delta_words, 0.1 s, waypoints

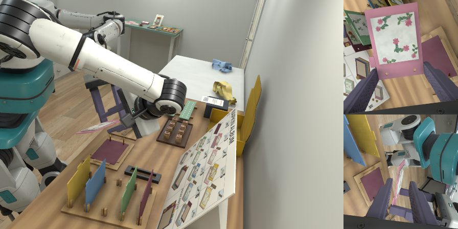R -120 392 639, -59 63 51, -50 -78 39, 34. L -131 453 760, 37 88 -31, -72 48 50, 92. Base. Camera 620, 7 47 88, 99 -14 0

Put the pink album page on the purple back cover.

R left 22 down 14 near 26 tipnear 7 ccw 9 tipright 15 L left 2 down 31 away 36 tipaway 6 ccw 11 tipleft 14 close 7 B500500500
